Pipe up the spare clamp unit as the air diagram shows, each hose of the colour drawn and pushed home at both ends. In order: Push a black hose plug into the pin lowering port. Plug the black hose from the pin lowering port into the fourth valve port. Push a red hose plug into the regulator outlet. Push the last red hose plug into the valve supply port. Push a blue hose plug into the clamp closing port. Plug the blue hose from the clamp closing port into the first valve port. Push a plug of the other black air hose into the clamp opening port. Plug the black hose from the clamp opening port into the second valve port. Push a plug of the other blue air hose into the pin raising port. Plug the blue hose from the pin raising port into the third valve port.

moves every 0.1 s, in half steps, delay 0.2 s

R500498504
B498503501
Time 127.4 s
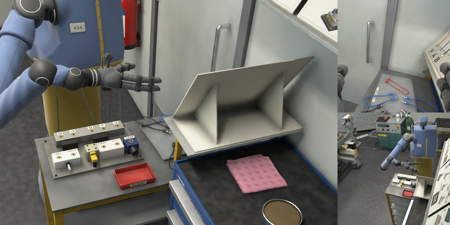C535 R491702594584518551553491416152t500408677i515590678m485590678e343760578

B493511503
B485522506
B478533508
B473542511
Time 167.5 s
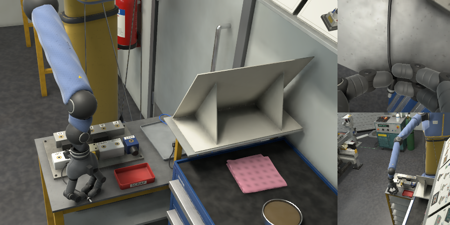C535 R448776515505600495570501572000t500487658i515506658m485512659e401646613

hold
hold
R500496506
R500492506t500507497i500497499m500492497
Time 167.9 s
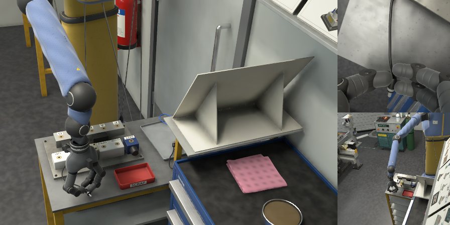C535 R448770515505600495569501572001t500486659i515507659m485512660e398642612

R498480508t500508496i500496498m500491496
R496462510
R493436514498508496500t500508495
R491416518496518492500
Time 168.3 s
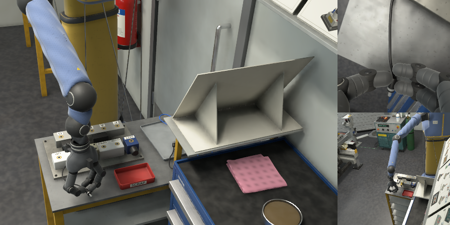C535 R448769516505600495569500572000t500487659i515507659m485512661e397641612

R489410521493532486500t500509494i500495497m500490495
R489414522491544480500t500511493i500493496m500488494
R489424522491556472500t500513492i500492495m500486493e373488520
R491436522493562466500t500515490i500491494m500485492e373498530
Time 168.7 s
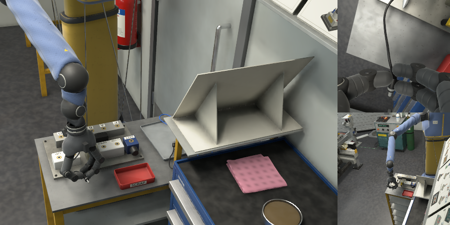C535 R447756518508599491576500566000t500487659i515507659m485512661e378633611

R489448526494562462500t500517489i500491494m500484491e377510535
R485452531496562458500i500490494m500483491
R482458537500562456500
R480464541502560454500t500517488i500490493m500482491
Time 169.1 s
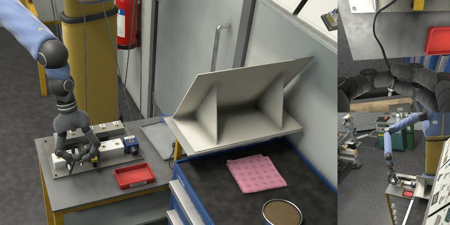C535 R445741523523594477595483525000t500487659i515505658m485512661e350630617

R478472545504556452500
R476478547506554450500
R476484551510552446500
R476490551512550445500
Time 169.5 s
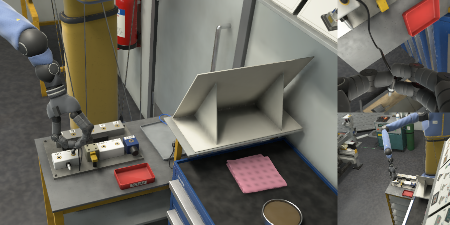C535 R441733530538585463587453484000t500488659i515505659m485512661e325633628

R474494551514548443500
R474498553515546441500
R472500553515542439500
R474502553517540439500
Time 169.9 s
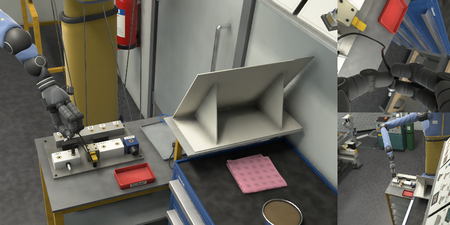C535 R436731540552571452551429452000t500488659i515505659m485512661e306633641

R474502551519536437500
R474502551521534435500
R472504551523530433500
R472506553523526433500
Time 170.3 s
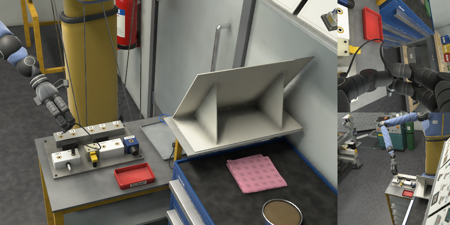C535 R431731550563553443502425434000t500488659i515504659m485512661e295632650

R472510553523522433500e496518506
R472514555525520433500e508530498
R469524561523516437500
R467542569520512443500
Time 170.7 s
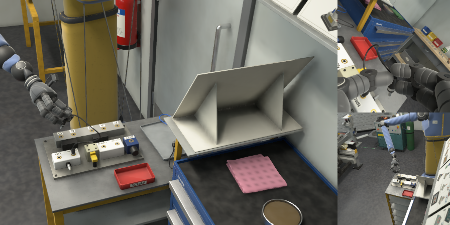C535 R427731559570535437462444426000t500488659i515504659m485512661e291632654

R465560570514508457500
R471570561509504472500
R478572547503502486500
R485568533
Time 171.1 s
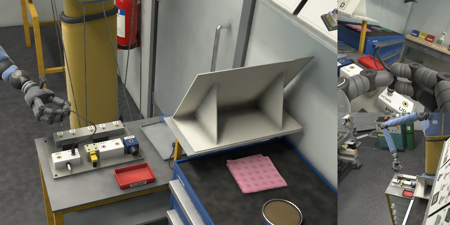C535 R420737571574515434437479425000t500488659i515504659m485512661e293641654

R493548518t500517489i500491494m500483491
R497530512t500513491i500494495m500486493
R498512508t500510494i500496497m500488495
R500502506t500509495i500497498m500489496
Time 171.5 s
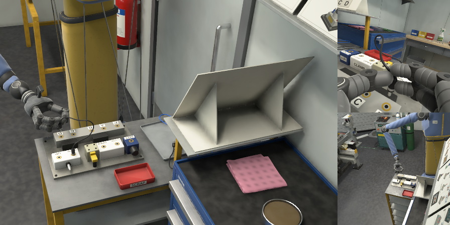C535 R416752580574510434435486425000t500488659i515504659m485512661e297651654

hold
hold
R498500504502500506500
R498506506502500510500
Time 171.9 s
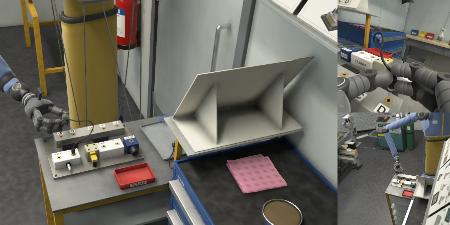C535 R416754581574510434435486425000t500487660i515505659m485512661e297653654

R500508504502500508500t500510494i500496497m500489495
R504512500
R504510498
R504508500
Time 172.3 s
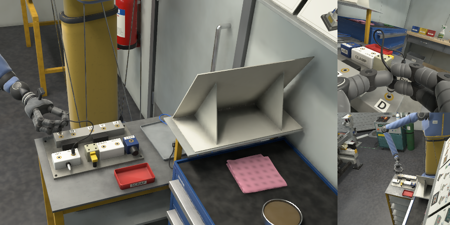C535 R416756581573515434436484425000t500487660i515505659m485512661e297651654

R502504502
R500504504
hold
Rt500512492i500494496m500487493
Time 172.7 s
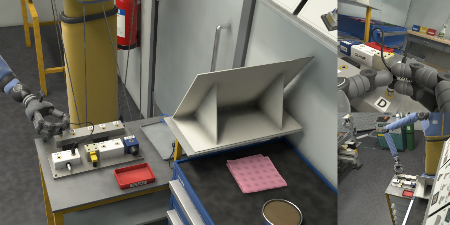C535 R416758580574515434436485425000t500487660i515505659m485512661e298653654

Rt500514491i500493495m500486493
Rt500515490i500491494m500484492
R500502504t500517488i500490493m500482490e506500494
R498510504t500518487i500489493
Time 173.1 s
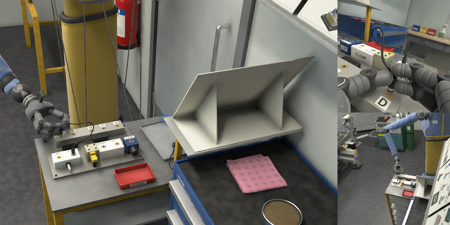C535 R416759580574515434436484425000t500487660i515505659m485512661e298653653

R498518504
R498520504
R498520506
R500518504
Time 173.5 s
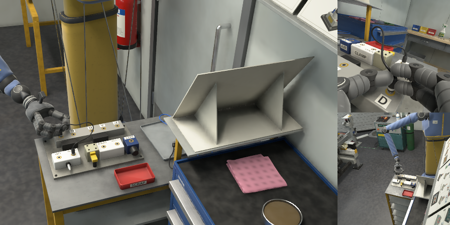C535 R416760580574515434436484425000t500488659i515504659m485512661e299654653

R502512502
R502504502
R500498502
hold
